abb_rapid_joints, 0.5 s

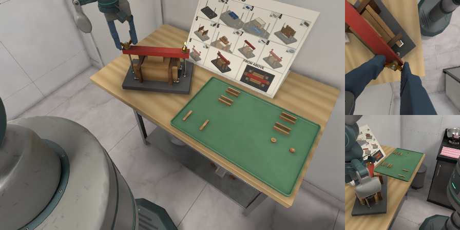R joints -19 47 101 0 33 -29, 558 183 965, -1 0 -100, -75 66 0, 42. Torso joints 334. Camera 47 -293 1412, 53 29 -80, 43 -90 -5
MoveAbsJ [-19.2,46.7,100.9,-0.3,32.7,-29.3], vmax, fine, tool0;
g_MoveTo 41.5;
Set_torso [333.7];

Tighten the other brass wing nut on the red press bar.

MoveAbsJ [-19.3,47.8,98.0,0.1,33.9,10.0], vmax, fine, tool0;
g_MoveTo 35.7;
